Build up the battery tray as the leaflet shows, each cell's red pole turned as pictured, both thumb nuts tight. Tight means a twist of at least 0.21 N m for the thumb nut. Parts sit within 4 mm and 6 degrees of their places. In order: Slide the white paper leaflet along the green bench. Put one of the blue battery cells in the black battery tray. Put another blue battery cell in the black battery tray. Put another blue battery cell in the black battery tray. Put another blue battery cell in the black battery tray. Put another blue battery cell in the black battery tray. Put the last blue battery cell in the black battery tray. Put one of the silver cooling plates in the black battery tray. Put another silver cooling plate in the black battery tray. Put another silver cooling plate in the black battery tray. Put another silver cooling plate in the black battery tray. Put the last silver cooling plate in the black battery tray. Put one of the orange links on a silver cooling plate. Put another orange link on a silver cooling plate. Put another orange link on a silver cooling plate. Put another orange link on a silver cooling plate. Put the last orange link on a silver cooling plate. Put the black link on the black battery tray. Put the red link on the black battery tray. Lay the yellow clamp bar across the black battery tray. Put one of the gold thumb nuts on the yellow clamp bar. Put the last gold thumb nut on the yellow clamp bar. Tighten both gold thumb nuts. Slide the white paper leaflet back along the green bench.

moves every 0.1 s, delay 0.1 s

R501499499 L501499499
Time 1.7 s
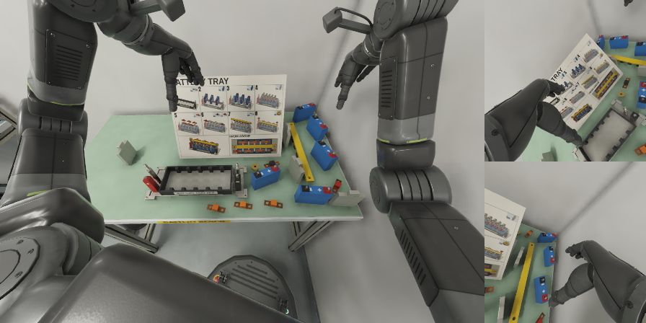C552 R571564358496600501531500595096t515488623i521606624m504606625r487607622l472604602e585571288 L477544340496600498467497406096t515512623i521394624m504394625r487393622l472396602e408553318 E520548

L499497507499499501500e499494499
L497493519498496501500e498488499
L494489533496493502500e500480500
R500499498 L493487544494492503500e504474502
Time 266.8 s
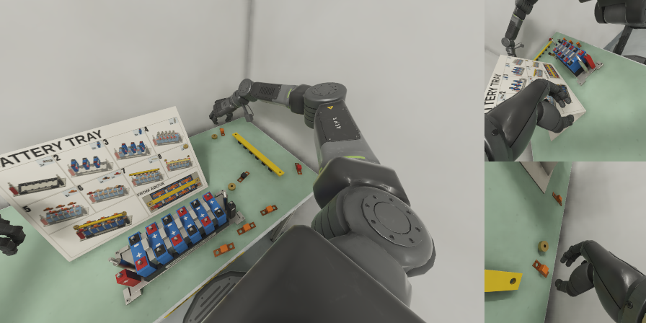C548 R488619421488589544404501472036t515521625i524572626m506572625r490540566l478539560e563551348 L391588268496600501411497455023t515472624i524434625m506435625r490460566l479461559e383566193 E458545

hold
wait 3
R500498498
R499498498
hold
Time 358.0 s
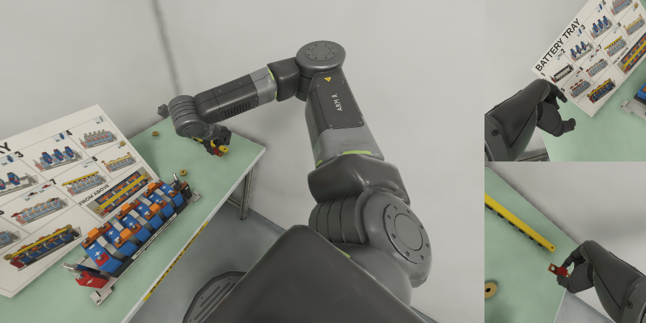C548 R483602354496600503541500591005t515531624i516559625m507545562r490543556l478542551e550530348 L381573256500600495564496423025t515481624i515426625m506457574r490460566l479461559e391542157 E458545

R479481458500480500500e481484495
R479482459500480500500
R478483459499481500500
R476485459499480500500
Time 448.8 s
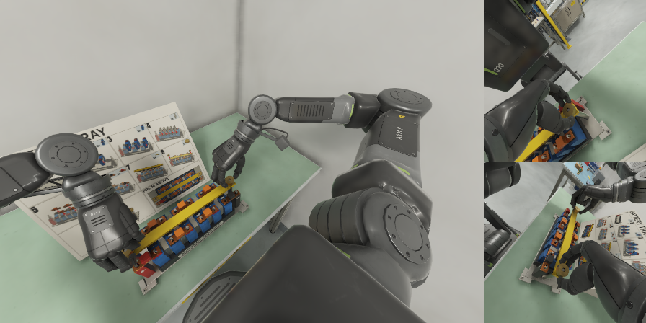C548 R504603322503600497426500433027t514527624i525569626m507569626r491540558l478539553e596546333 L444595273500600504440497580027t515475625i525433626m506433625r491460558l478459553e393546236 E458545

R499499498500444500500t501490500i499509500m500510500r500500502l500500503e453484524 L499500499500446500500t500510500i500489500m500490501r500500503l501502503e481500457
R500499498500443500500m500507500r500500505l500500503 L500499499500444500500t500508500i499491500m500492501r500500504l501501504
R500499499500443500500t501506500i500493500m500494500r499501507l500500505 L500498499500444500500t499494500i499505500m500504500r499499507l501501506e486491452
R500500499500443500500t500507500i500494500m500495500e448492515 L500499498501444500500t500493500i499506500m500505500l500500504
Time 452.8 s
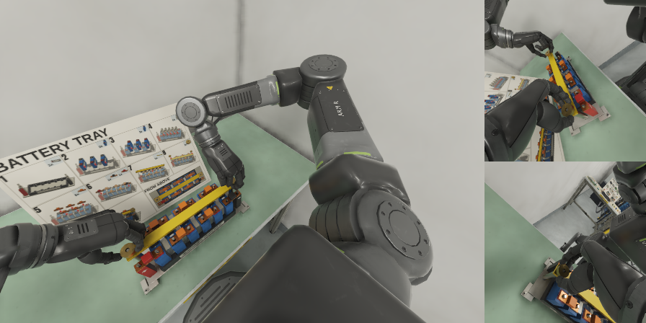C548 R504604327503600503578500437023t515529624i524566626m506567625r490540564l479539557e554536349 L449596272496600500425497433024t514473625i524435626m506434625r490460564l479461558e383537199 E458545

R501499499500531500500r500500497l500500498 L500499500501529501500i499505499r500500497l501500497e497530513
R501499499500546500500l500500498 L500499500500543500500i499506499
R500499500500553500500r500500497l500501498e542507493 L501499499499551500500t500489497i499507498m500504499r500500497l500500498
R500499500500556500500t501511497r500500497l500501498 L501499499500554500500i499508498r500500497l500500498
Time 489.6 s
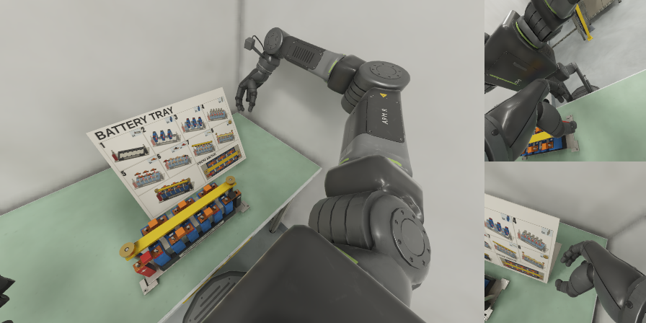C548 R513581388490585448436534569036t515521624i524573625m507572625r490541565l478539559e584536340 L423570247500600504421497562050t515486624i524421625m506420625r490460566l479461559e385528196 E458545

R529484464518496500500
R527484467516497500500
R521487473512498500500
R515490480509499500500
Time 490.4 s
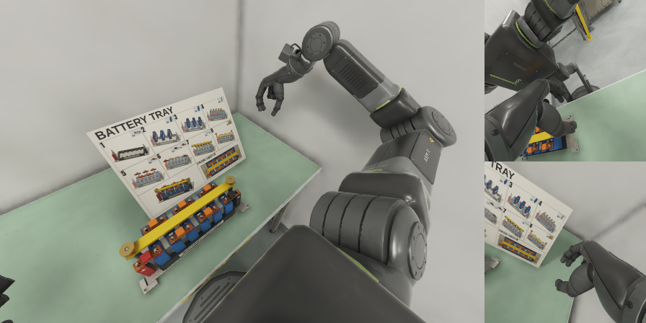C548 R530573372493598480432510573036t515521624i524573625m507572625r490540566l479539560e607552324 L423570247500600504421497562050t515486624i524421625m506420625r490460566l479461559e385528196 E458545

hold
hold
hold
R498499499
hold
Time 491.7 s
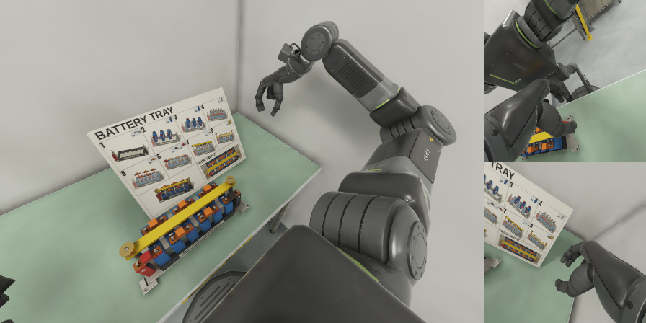C548 R530573372493598479432510573036t515521624i524573625m507572625r490540566l479539560e607551324 L423570247500600504421497562050t515486624i524421625m506420625r490460566l479461559e385528196 E458545

done
